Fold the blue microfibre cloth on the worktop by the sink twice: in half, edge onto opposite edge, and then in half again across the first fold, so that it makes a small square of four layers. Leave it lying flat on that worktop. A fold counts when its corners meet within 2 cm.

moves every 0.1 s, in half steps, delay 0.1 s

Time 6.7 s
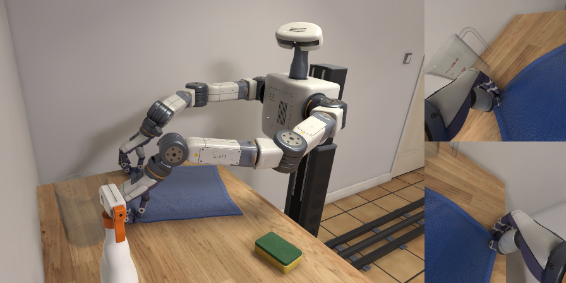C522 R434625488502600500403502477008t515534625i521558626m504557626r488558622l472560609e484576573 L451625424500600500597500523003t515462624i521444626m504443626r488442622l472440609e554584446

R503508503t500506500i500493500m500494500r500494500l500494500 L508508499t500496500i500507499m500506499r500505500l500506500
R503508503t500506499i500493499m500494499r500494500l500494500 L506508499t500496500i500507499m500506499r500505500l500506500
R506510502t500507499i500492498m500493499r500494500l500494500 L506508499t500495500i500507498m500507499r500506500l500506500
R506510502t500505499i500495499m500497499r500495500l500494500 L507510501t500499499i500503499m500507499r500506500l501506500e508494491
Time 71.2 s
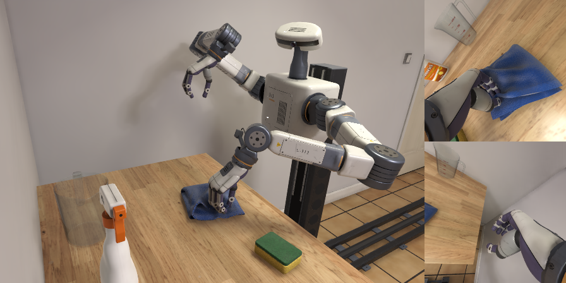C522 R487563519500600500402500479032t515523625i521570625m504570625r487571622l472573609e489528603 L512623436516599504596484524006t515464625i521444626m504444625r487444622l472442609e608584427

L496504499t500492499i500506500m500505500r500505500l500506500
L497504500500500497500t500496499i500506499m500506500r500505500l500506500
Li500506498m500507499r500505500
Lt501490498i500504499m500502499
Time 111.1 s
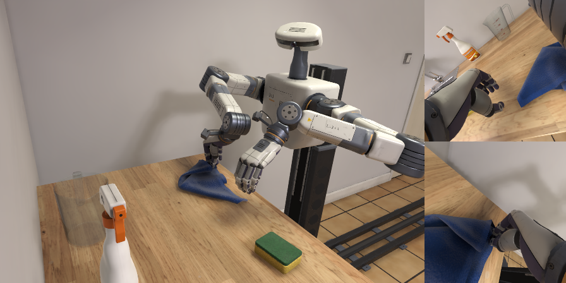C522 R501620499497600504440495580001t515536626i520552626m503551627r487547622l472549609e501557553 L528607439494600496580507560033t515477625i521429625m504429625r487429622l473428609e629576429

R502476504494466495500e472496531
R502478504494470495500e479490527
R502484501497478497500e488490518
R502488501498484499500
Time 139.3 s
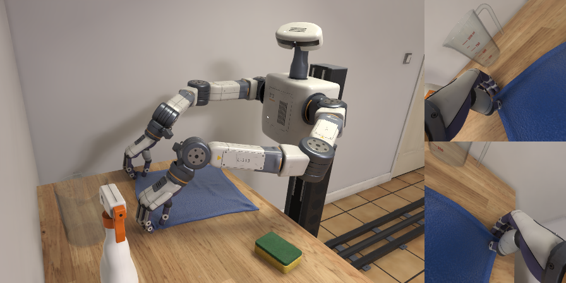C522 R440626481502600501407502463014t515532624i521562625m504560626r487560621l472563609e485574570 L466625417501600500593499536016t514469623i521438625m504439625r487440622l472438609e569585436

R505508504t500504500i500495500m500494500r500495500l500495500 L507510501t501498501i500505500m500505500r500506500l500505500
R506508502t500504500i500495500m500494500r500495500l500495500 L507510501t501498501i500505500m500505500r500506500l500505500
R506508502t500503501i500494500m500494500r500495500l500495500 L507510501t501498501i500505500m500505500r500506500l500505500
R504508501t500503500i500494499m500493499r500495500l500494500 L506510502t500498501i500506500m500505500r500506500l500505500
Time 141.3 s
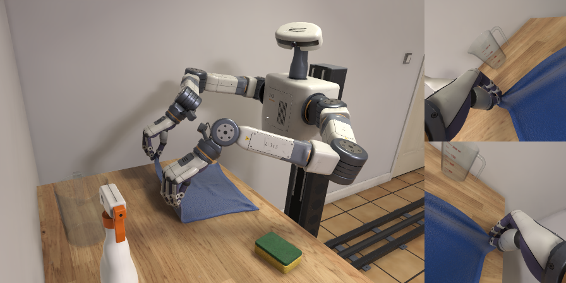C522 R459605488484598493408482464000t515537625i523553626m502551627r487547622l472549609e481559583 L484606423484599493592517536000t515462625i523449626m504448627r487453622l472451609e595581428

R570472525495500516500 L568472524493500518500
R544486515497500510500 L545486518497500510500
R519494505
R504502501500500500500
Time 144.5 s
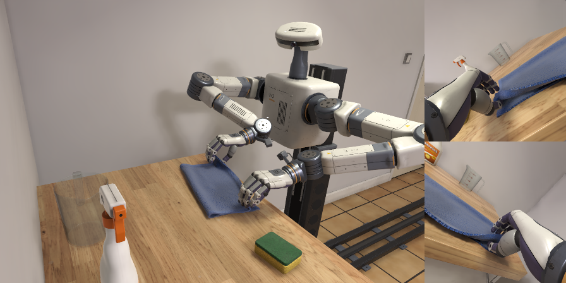C522 R506622504447582478424443469023t515528624i521565626m504566626r487566622l472568609e488566567 L529622439447582478576558531022t515472624i521435625m504434625r488434621l472432609e650571438

hold
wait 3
Rt500505500i500494500m500494500r500495500l500495500 Lt500496500i500504500m500505500r500504500l500505500
hold
Ri500494500m500494500r500494500l500494500 Lt500496500i500504500m500505500r500504500l500505500
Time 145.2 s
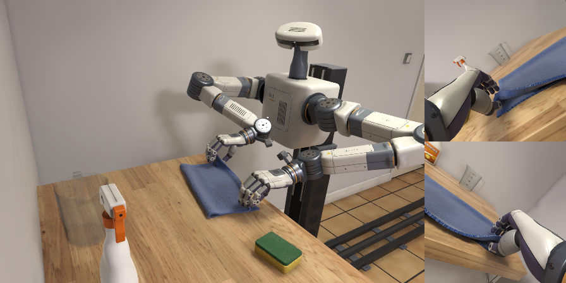C522 R506622504447582478424443469018t515530624i521563626m504563626r487564622l472566609e488566567 L529622439447582478576558531019t515470624i521436625m504436625r488436621l472435609e650571438

Rt500504500i500494499m500494499r500494500l500494500 Lt500496500i500504500m500505500r500504500l500505500
Rt499504500i500494500m500494500r500494500l500494500 Lt500496500i500504500m500505500r500504500l500505500
Ri500495500m500495500r500494500l501494500 Lt500496500i500504500m500505500r500504500l500505500
Rt500504500i500495500m500495500r500494500l501494500 Lt500496500i500505500m500505500r500504500l500505500
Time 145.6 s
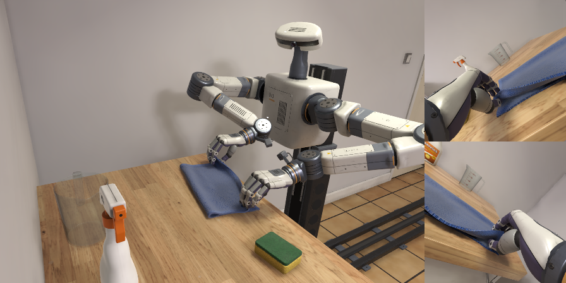C522 R506622504447582478424443469005t515535624i521555626m504555626r487556622l472558609e488566567 L529622439447582478576558531009t515465624i521441625m504443625r488441621l472441609e650571438

Rt500504500i500494499m500494499r500494500l500494500 Lt500496500i500505500m500505500r500504500l500505500
Rt500505500i500494499m500494500r500494500l500494500 Lt500495500i500505500m500505500r500505500l501505500
Rt500506500i500494499m500495500r500495499l500495500 Lt500494500i500506500m500506500r500505500l501505500
Rt500504499i499497499m500499499 Lt500493499i500507499m500506499r500505500l500505500
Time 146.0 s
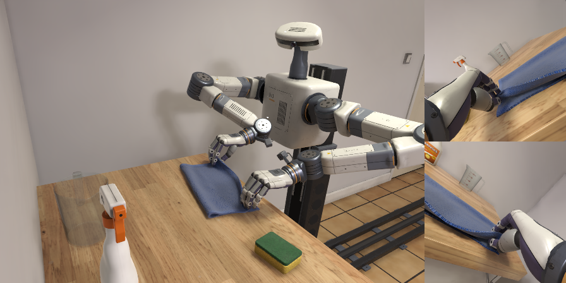C522 R506622504447582478424443469000t515536626i522552626m504550626r487548622l472550610e488566567 L529622439447582478576558531002t515464625i521445627m504448626r488447622l472448609e650571438

Rt500512497i499493498m500496498 Lt500493499i500509498r500505500
Rt501519493i499490496m500494497 Lt500488497m501504498r500504500l500502500
Rt502523491i499488495m501493497 Lt501481494i499510496m501505497
Lt502475491i499513495m501507497
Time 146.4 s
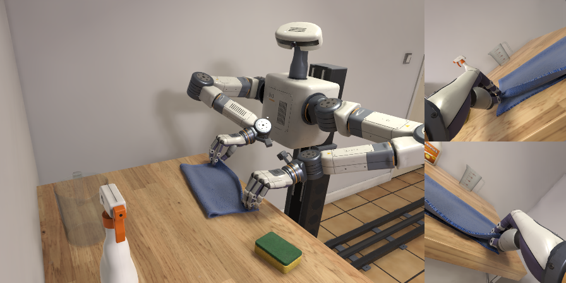C522 R506622504447582478424443469000t516538625i522552626m504549626r487547621l472549610e488566567 L529622439447582478576558531000t515464626i521448626m504450626r488452622l472451609e650571438

Rm501494497
hold
Rt501522492 Lt501475491
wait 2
Lm501507496
R500496500 L500496500
R498484499 L498484499
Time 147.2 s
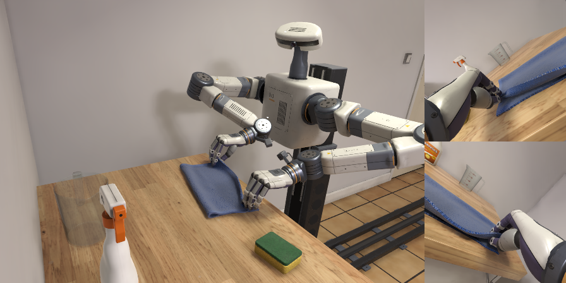C522 R506622504447582478424443469000t516538625i523552626m504549626r487547621l472549610e488566567 L529622439447582478576558531000t515463626i523449626m504451626r488453622l472451609e650571438

R496470499 L496472499
R491462498e493490515 L491464498
R490466497e488498518 L490466497501502498500
R493480497e494502511 L493478497
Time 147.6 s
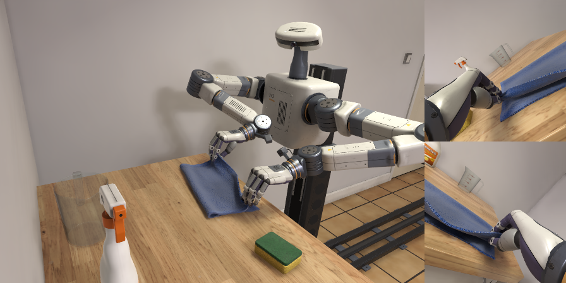C522 R505616503447582478424443469000t516538625i523552626m504549626r487547621l472549610e487564569 L528617439447582478576558531000t515463626i523449626m504451626r488453622l472451609e650570438

R496492499e500500503
Re499504502
hold
hold
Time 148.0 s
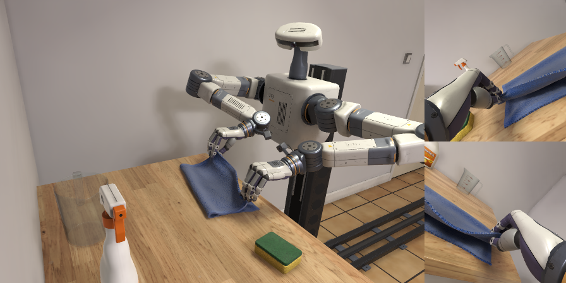C522 R504615503447582478424443469000t516538625i523552626m504549626r487547621l472549610e486564570 L527615438447582479576557531000t515463626i523449626m504451626r488453622l472451609e650570438

R500500500
hold
hold
hold
R494486498501500498500e502474504 L494488498
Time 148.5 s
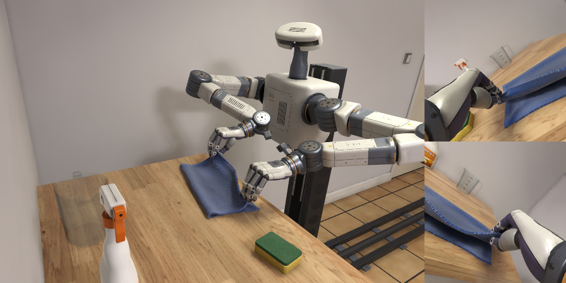C522 R504615503447582478424443469000t516538625i523552626m504549626r487547621l472549610e486564570 L527615438447582479576557531000t515463626i523449626m504451626r488453622l472451609e650570438

R485472496e505446509 L485474496500500497500
R472456490502500494500e505422522 L475458490502500494500
R460452486505500491500e509410530 L464450487503500490500
R442450479506502487500e506418541 L451448481504500488500
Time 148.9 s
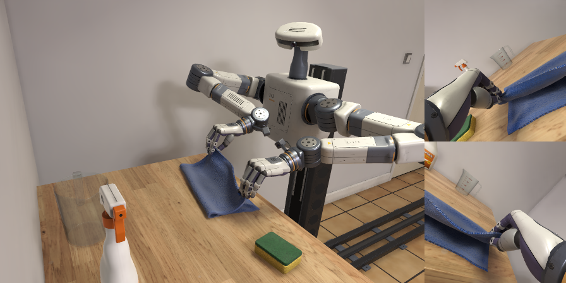C522 R501609502449584479423445468000t516538625i523552626m504549626r487547621l472549610e487552573 L524610437449584480578555531000t515463626i523449626m504451626r488453622l472451609e647571436

R430456475505502484500e498444547 L439454480504500485500
R420470472505500481500e485484547 L430470475507500482500
R419486470506500479500e476518540 L425484475508500481500
R420498472508500481500e476528530 L426494477508500481500
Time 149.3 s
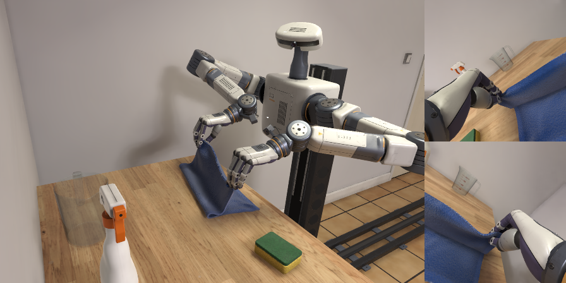C522 R488602497459589483417455467000t516538625i523552626m504549626r487547621l472549610e485546582 L513602433458589483583545533000t515463626i523449626m504451626r488453622l472451609e632578430

R429502476507500482500 L435498479508500481500
R445500482506500487500 L448498481505500484500
R463498488503500490500 L466498488503500490500
R494498498500500497500 L496498499500500500500
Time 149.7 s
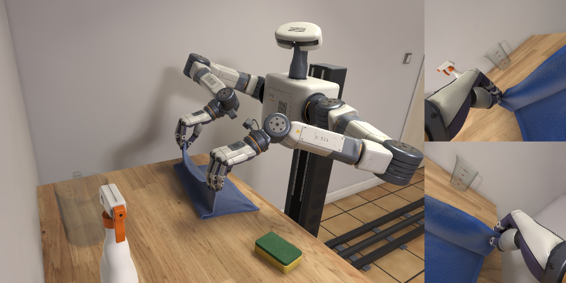C522 R475602493469594488412467465000t516538625i523551626m504549626r487547621l472549610e483549584 L501602429469594488588533535000t515463626i523449626m504451626r488453622l472451609e617581427

R527500508497500507500 L527500508497500507500
R560502518493498518500 L560500518493500515500
R581502524492498522500e519476477 L581502524491500521500
R590510529491500524500e524476463 L593512528490498525500
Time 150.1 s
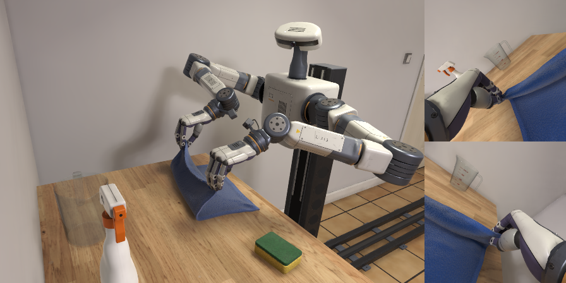C522 R481602494464592485415461466000t516538625i523552626m504549626r487547621l472549610e485547583 L507602431464592485586539534000t515463626i523449626m504451626r488453622l472451609e629579429

R591522530491500524500 L595524532491498524500
R584544526492500522500 L586546530494500521500
R572564522493500518500e510564439 L573564528495502516500e580468538
R553574517496500512500e495602452 L555578521496502512500
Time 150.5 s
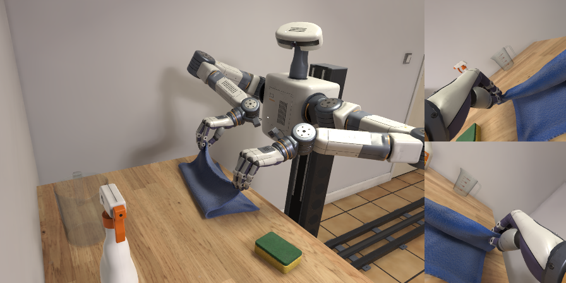C522 R497607500450584480422446468000t516538625i523552626m504549626r487547621l472549610e489549572 L524607437451585479578553532000t515462626i523449626m504451626r488453622l472451609e649570437

R534574512e486616473 L536572513
R518560507e491594485 L518560507500500503500
R509544502e494572495 L509542502
R503522500e498540499 L503522500
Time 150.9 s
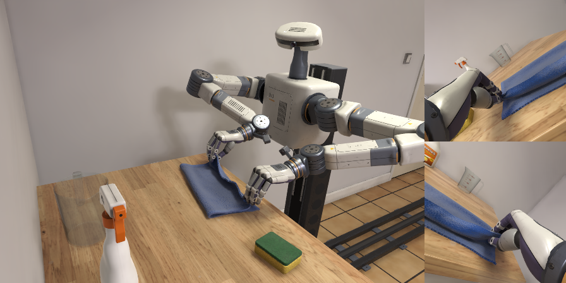C522 R504620502447582478424443469000t516538625i523552626m504549626r487547621l472549610e487568568 L530620439447582479576557531000t515462626i523449626m504451626r488453622l472451609e652570439

Re500516500
hold
hold
hold
